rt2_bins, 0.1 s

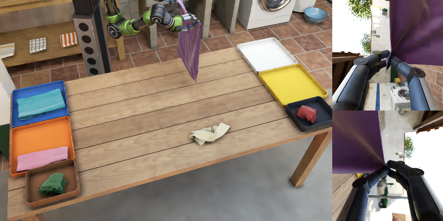R 590 -298 474, 89 44 -11, 10 5 99, 0, tips 0 -5 146, 12 7 147, -12 7 147. L 471 -39 471, 99 -6 -11, -11 0 -99, 0, tips 0 8 146, 12 -4 147, -12 -5 147. Base. Camera 588 -1778 1393, -7 67 -74, 99 10 0

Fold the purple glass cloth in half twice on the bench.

0 128 128 128 128 128 128 255 128 128 128 128 128 128 128 128 128 128 128 128 128 128 128 255 128 128 128 128 128 128 128 128 128 128 128 128
